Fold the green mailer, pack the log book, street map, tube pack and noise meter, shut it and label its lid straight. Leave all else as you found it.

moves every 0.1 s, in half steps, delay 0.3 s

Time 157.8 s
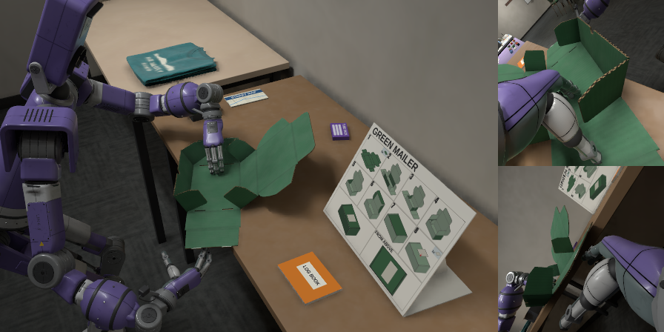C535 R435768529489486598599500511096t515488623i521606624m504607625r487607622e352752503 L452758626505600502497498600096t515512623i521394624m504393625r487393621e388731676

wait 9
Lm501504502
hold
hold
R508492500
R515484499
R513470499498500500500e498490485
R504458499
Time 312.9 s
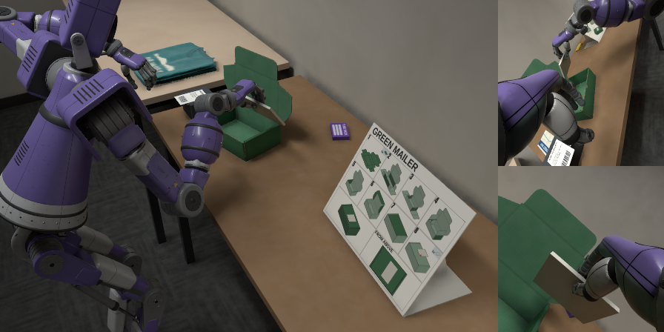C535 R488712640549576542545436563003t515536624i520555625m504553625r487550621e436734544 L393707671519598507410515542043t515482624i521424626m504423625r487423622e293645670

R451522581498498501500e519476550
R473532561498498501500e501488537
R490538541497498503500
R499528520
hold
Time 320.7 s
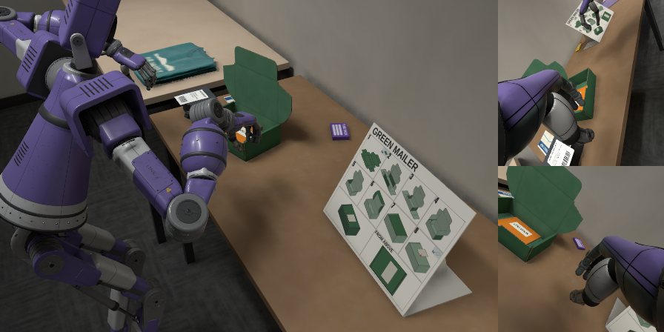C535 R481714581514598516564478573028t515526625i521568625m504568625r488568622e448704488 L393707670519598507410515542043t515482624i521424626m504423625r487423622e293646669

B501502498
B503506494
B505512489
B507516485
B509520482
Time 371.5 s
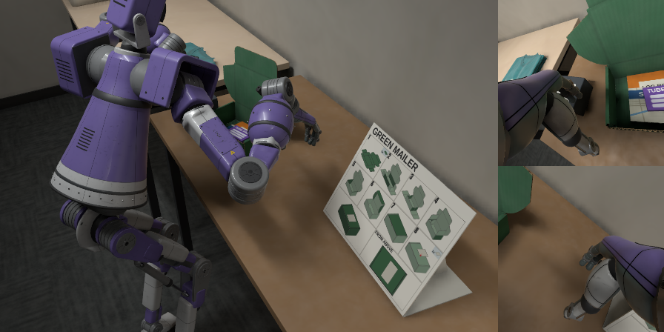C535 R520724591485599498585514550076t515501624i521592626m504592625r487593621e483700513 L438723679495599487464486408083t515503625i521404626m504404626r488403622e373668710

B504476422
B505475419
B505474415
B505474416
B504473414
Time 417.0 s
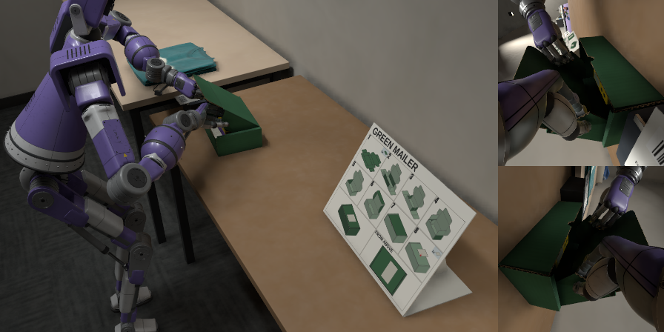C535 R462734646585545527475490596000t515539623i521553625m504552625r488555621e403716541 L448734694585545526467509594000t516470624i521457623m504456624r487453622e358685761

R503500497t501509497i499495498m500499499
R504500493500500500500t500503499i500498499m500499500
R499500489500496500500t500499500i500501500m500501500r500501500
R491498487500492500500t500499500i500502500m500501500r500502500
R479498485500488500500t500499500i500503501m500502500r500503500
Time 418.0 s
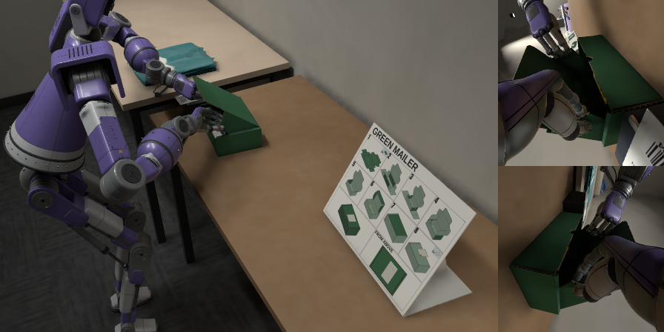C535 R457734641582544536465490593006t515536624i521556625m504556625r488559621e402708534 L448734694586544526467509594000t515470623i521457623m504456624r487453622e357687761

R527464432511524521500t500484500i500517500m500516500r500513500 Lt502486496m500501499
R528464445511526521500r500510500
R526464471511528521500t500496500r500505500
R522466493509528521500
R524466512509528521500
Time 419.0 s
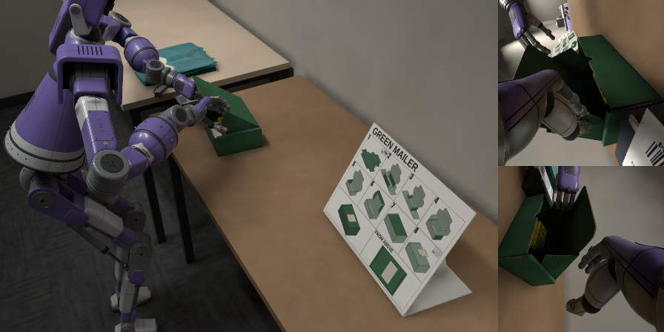C535 R464719626574564523499467594059t515510624i521584625m504583625r488584621e397695525 L448734694586544526467509594000t515470623i521457623m504455624r487453622e357687761

R520472546509526521500
R512476544511526521500
R501478539511526521500
R493478537509526521500
R488476540509528521500
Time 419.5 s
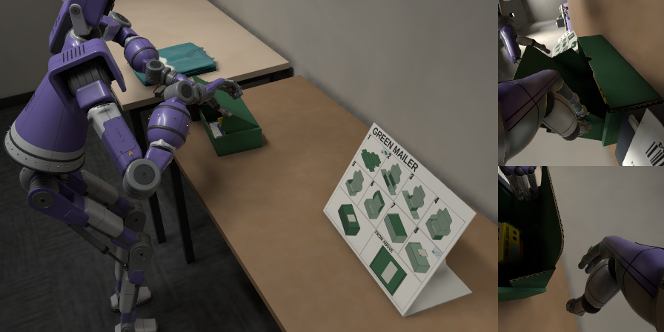C535 R471712639564576512528462588059t515510624i521584625m504583625r488584621e411716545 L448734694586544526467509594000t515469623i521457623m504455624r487453622e357687761

R486478542509528521500
R485478546509528521500
R482480547510526519500
R480482547510526519500
R478486546511528521500
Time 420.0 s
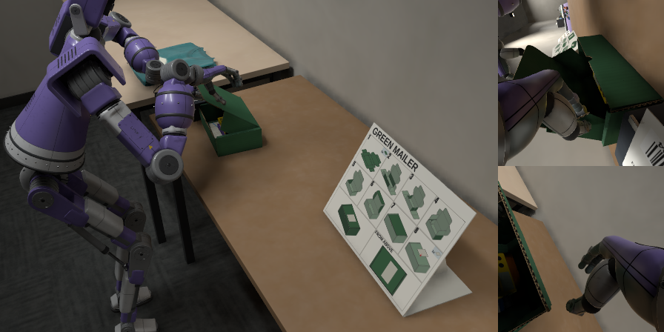C535 R468707649551586506556462574059t515510624i521584625m504583625r488584621e422724571 L448734694586544526467509594000t515469623i521457623m504455624r487453622e357687761

R479490544509528521500e517484580
R477492542510526519500e532466553
R476492539510522517500e584410494
R474496531510522517500e615356458
R474500520508524516500e604332464 Lt503487496i498506497
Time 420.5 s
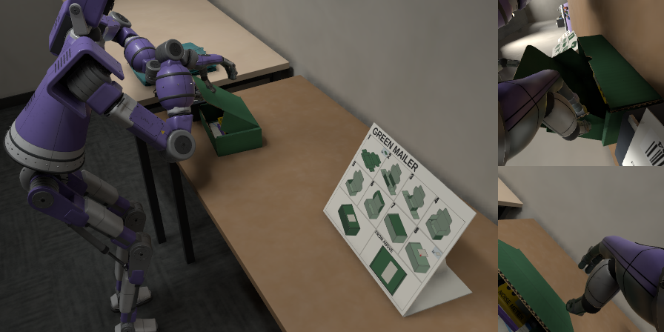C535 R462703661535593504578468553059t515510624i521584625m504583625r488584621e428723596 L448734695586544526467509594000t515469623i521457623m504455624r487453622e357687761

R468506523509528521500e574342493
R470510519508522518500e539388510
R480518507506512510500e516446504 Li501506497
R488518499e505484497
hold
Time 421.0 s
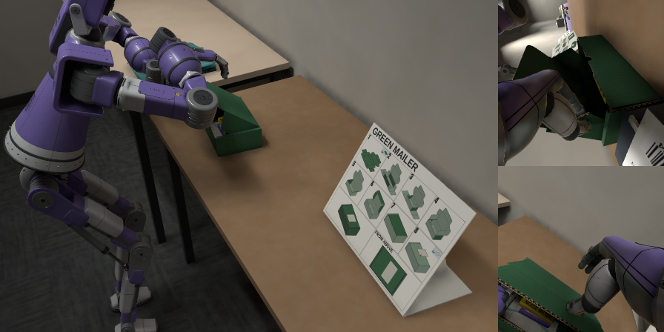C535 R454703669523597505592477532059t515510624i521584625m504583625r488584621e450690594 L448734694586544526467509594000t515469623i519456623m504455624r487453622e358687761

R500502500
Rt500499500 L500500500
hold
Rt500498500
hold
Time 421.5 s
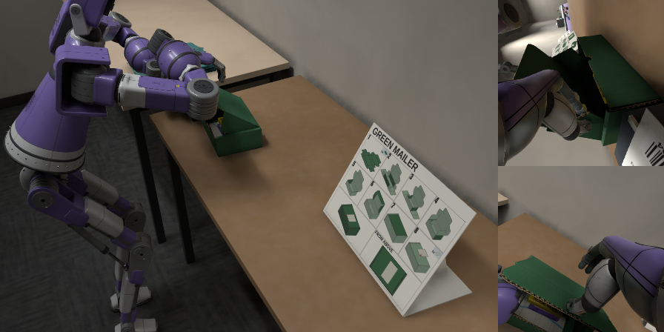C535 R452706669520598507593479529058t515511624i521584625m504583625r488584621e452683594 L448735694586544526467509594000t516469623i521456623m504454624r487453622e358687761

R500502502
Rt501498501
Rt501498501
Lt502488497i499508497m500503499
hold
Lt501491497i498506497m500502499
L500500502t500496499i498502499m500500499
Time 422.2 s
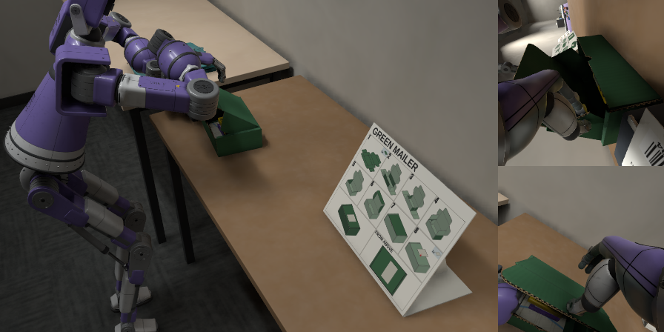C535 R452706670520598507593479529059t515510625i521584625m504583625r488584621e452684594 L448735694586544526467509594000t516469623i521456623m504454624r487453622e357687761

L499500506t500499500i499499500m500499500r500499500
L498500508t500501500i500498500m500498500r500498500
L498500508i500496500m500498500r500498500
Rt501498499 L493498504500502500500t500502499m500497500r500498500
L485498502500506500500t500505500i500492501m500493500r500492501
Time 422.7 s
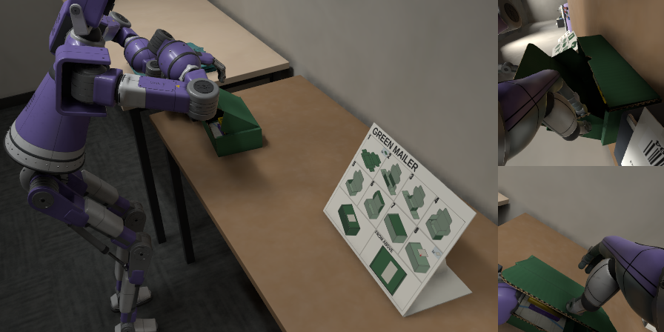C535 R452706670520598507593479529059t515510625i521584625m504583625r488584621e452684594 L447735695586544526467509594001t516471624i522456623m503454624r487453622e357687761

L471498499500510500500t500510500i500484501m500484500r500480499
L460496496500512500500t500514501i500478502m501476500r500480499
Rt500499500 L451492498500514500500t500517501i500476502m501476501r501482499
L450490510500510502500t499518501i499477501m500479501r501485500
L460486546499494506500t499517500i499481500m500483500r500482500
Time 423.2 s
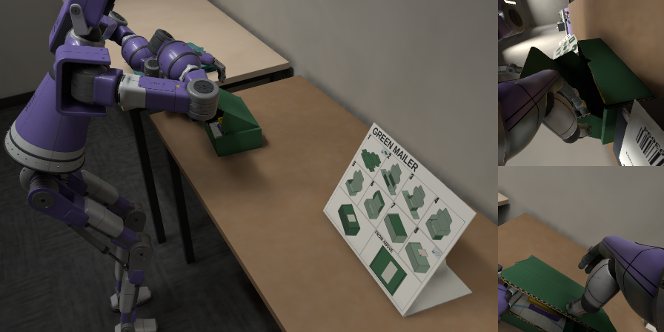C535 R452706670520598507593479529060t516509624i521584625m504583625r488584621e452684594 L444734696587544523471509595015t516476623i522446624m503445625r487442623e353685762

Rt499500500 L472482580496480509500t500509500r500486500
L484480581495472511500t500502500i500494500
L497478561497470512500t500498500i500498500
L521478540494478515500t500496500
L539478524490488522500t500496500
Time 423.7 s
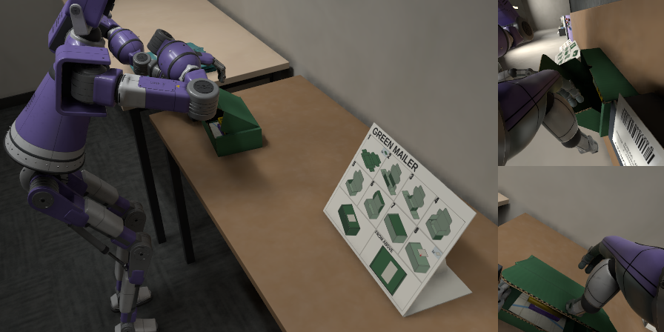C535 R452706670520598507593479529060t516509624i521584625m504583625r488584621e452684594 L434732702586547521472509596070t515499625i521414626m504414625r487415622e338675763

L558478516488494524500
Rt499500500 L568478517488496524500e558500506
Rt499500501 L576480519488498524500e568494507
L580484518487498526500e582488504
L582492512485500527500
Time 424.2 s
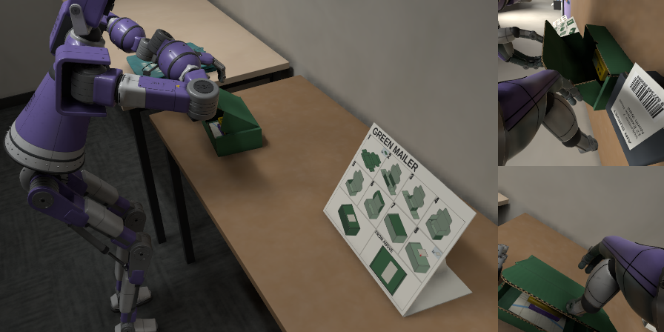C535 R451706670520598507593479529059t515510624i521584625m504583625r488584621e452684594 L439726715572562532453508588070t515496625i521411626m504411625r487410622e338672764

Rt500499500 L575496496487504528500
L568502476487508526500
L567512455488510524500
L568518441488510524500
L568524432488508524500
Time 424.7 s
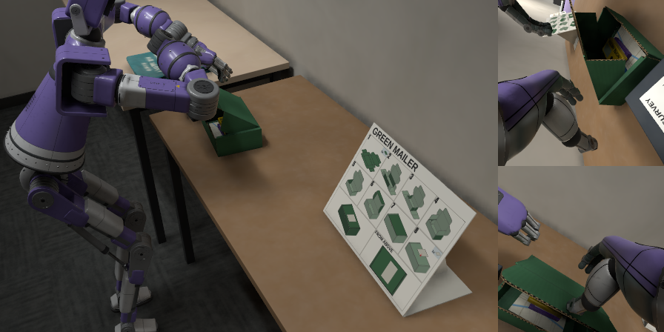C535 R451706670520598506593479529058t514510625i521584625m504583625r488584621e452684594 L459723718555580524452507587070t515496625i521411626m504411625r488410622e360669764

L567526430488508524500
L564528433490510522500
Rt501499499 L558530440491510520500
L548538446491508518500
L541550450494508517500e562532439
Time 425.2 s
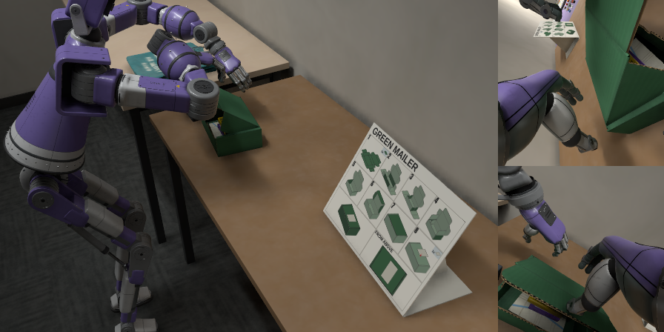C535 R452706670520598506593479529058t515510625i521584625m504583625r488584621e452684594 L476729702537592511458507590070t515496625i521411626m504411625r488410622e387670755

Rt500498500 L537560451494508515500e558536434
L528558453495506511500
L506542468497502505500
L489524485500500502500
L484510498
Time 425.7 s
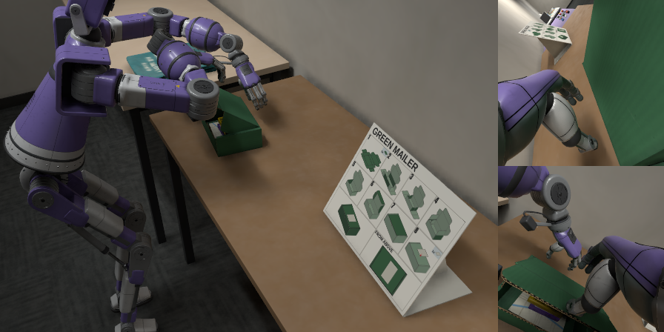C535 R451706670520598506593479529059t515510624i521584625m504583625r488584621e452684594 L488740688521598501465506593070t515496625i521411626m504411625r488410622e406679738

L488506497
L494504499
hold
Rt500499501
hold
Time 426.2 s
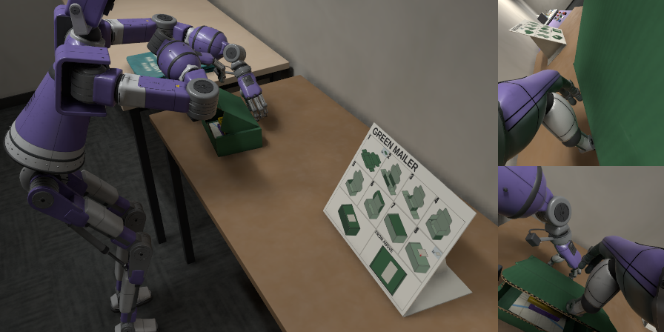C535 R451706670520598507593479529059t515510624i521584625m504583625r488584621e452684594 L487747683518598500465506594070t515496625i521411626m504411625r488410622e408682735

hold
hold
L500498502
hold
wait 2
R497508497t499500499
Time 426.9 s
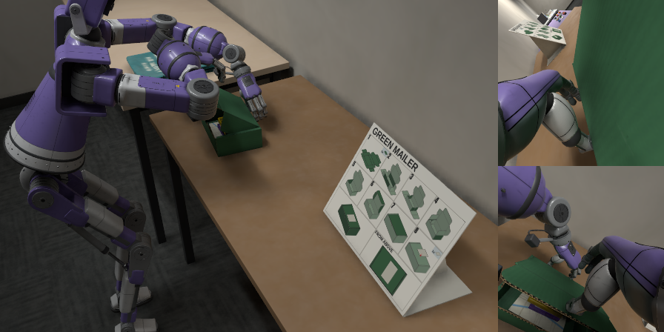C535 R451706670520598507593479529059t515510625i521584625m504583625r488584621e452684594 L487747683518598500465506594070t515496625i521411626m504411625r488410622e407682735

R493518496e501496496
R491524496e501492494
R490522498e501492496
R492524498500500498500e500498498
R494528499t500498500e501498496
R496530499501500496500e501494496
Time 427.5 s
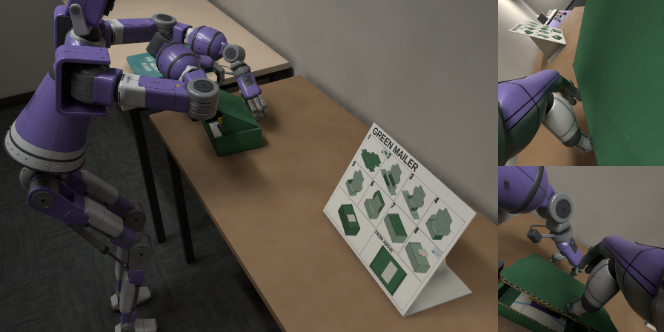C535 R450709669520598507593479529058t515511624i521584625m504583625r488584621e452683593 L487747683518598500465506594070t515496625i521411626m504411625r488410622e407682735

R498528500e501496496
R500530500500500498500
R502530500500500498500
R502518499
Rt501499501
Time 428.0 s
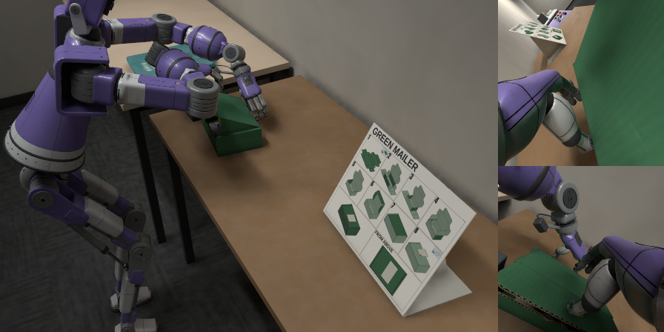C535 R449716669522597507593477529059t515510624i521584625m504583625r488584621e452682593 L487747683518598500465506594070t515496625i521411626m504411625r488410622e407682735

hold
Rt500500501
R500500502t500497500i500503500m500504500r500503500 L504498501t500498500i500502500m500503500r500502500
R499498504500500502500t500490499i500508500m500509500r500509500 L513486507t500493500i500508500m500508500r500508500
R499496506499500504500t500486499i500510500m500510500r500510500 L518470517498502500500t500489500i500511500m500512500r500512500
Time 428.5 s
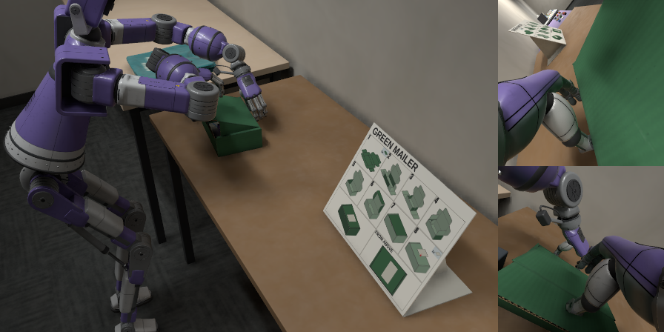C535 R449720668523597507593476529059t515509625i521584625m504583625r488584621e452684592 L487747683518598500465506594070t515496625i521411626m504411625r488410622e407682735

R497494505t500486499 L502452535486502497500t500489500i500511500m500512500r500512500
R497496505500500502500t500489499 L477440550476504496500t500490500i500512500m500511500r500512500
R495500511497500503500 L461440558470506495500t500491500i500506500m500505500r500505500e442502558
R494502515497500505500 L456448553468506494500t500497500i500505500m500504500r500504500e440508551
R494502515499500506500t501499500 L453466548467506494500t500496500e438520542
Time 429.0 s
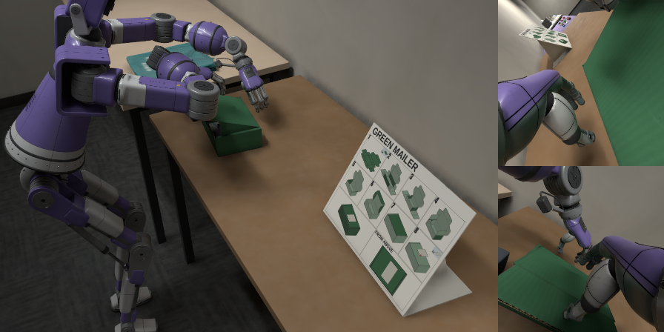C535 R449719669521598507593478529081t515498624i521594625m504594625r488594622e452684593 L488739688519598494466512593046t515485625i521423626m504424625r488423622e407681737

R494502517499500506500 L448478543467506494500t500498499i500503499
R492504517498500508500t501502500e502492519 L440488543468504496500t500491498i500505498m500503499
R492504517498500508500t501503500e502486519 L432490543466504496500t500499500i500499500m500500501
R492502517499500506500t501503500e502484519 L425494535466506496500i500498501m500500501
R492500517499500506500t501503500e502484519 L423496528468506494500m500499500e427536519
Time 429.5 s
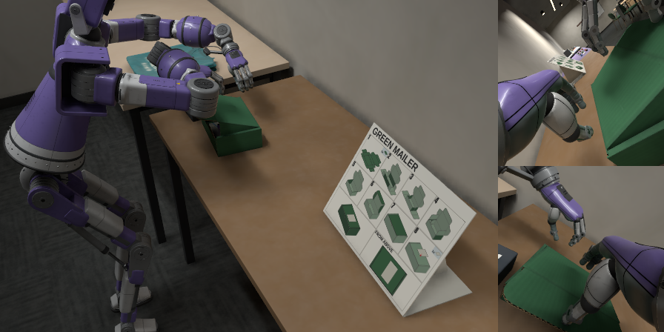C535 R447719673517598505594483529086t515494624i521594625m504594625r488595622e452684597 L477729699524592469472537589033t515478625i521430625m504429625r488429622e391685749

R494502517499500506500t501503500e502484519 L421498518468504496500e427546511
R494500517499500506500e502482519 L426498507466504496500e432546502
R494502517499500506500t500501500e502482519 L432500493466506496500e441546496
R494502515499500506500e500484516 L436502484466506496500e445550489
R496502509 L438502476468506496500e449552483
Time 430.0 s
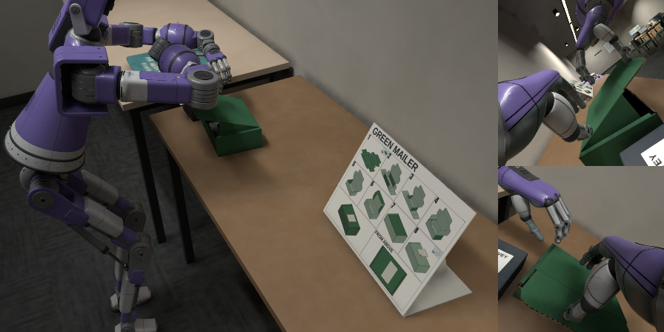C535 R445720678510599503595489529080t516499624i521594625m504594625r488595622e453680602 L456726707526576441478565573031t515476624i521430626m504430625r488429622e372693756

L437502472468504494500e446552476
L441502465468504494500e451554472
R500500500t500499501 L447504462468506494500e457554465
L469504474480504497500e475538475
hold
